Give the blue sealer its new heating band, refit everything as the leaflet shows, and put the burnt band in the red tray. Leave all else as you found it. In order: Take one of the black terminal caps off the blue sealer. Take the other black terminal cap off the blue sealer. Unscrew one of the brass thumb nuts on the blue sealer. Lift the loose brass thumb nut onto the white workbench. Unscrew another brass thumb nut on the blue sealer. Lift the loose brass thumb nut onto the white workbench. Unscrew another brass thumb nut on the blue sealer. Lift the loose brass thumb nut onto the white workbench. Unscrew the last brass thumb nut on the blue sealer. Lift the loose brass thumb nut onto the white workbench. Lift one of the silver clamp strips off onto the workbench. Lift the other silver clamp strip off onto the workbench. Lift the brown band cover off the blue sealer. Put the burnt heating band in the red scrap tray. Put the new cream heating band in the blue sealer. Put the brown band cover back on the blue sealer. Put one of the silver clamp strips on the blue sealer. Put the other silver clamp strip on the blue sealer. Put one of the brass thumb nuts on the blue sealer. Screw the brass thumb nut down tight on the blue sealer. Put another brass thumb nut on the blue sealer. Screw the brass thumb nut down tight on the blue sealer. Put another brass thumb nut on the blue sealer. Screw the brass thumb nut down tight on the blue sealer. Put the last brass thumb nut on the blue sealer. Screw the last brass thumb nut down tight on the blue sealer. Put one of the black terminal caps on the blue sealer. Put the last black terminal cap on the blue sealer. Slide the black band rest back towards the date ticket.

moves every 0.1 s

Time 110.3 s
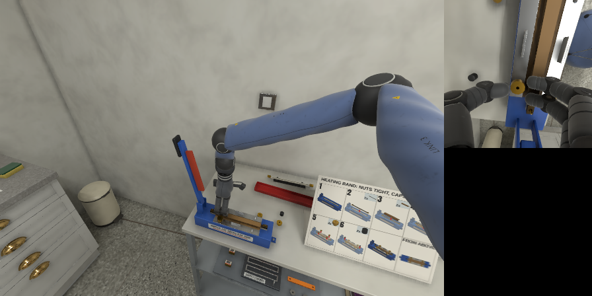C533 R504671395500600500464500407025t500475659i515523661m485523660e592535358

R499499499500547500500e504512501
R499499499500543500500e503507500
R499499499500542500500
R499499499500544500500
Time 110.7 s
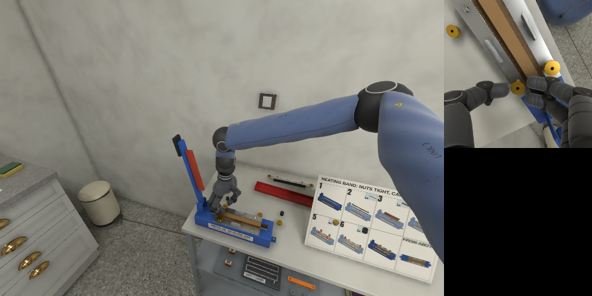C533 R504670395499600500413499451025t500475659i515523661m485523660e595539358

R499499499500547500500e504517501
R499499499500548499500
R499499499500547499500
R499500499500546500500
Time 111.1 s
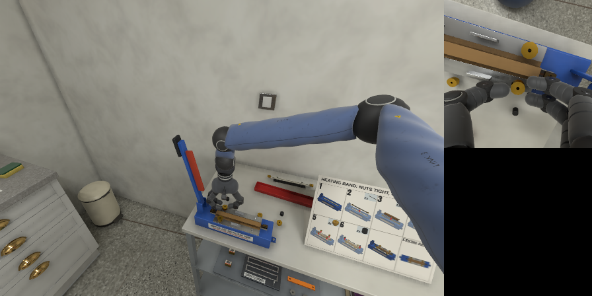C533 R504671395500600500403500522025t500475659i515523661m485523660e597547358

R499499499501546500500e503515500
R499499499501547499500
R498499499500547500500
R499500499500547500500
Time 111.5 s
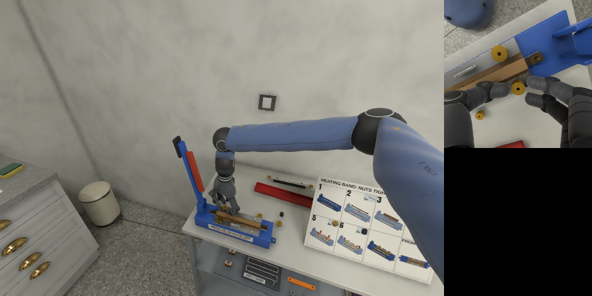C533 R504672395500600500442500582025t500475659i515523661m485523660e599555358

R499499499500535500500
R499499499500516500500
R499499499
Re499496501
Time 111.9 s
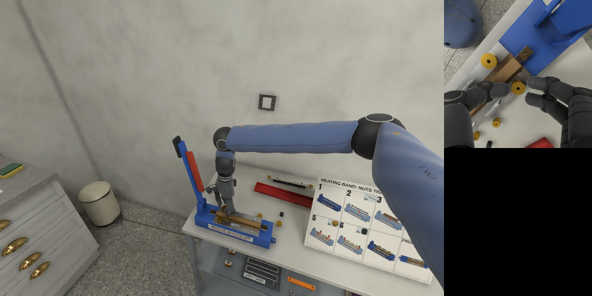C533 R504672395500600500463500593025t500475659i515523661m485523660e600559357

hold
hold
Rt500506500i500494500m500494500
hold
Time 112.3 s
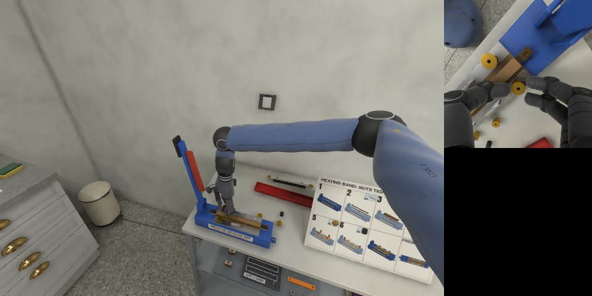C533 R504671395500600500462500593020t500478659i515521661m485520661e600557357

hold
Rt500503500i500494499m500494499
Rt500498500i500494500m500494500
hold
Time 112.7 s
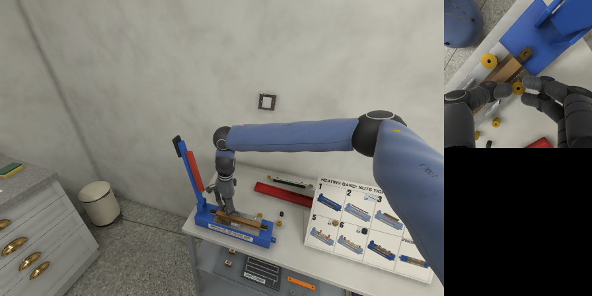C533 R504671395500600500462500593013t500479659i515515661m485515661e600557358

Ri500500499m500494499
Ri500501499m500493499
R499499498500489500500
R499499498500469500500m500493499
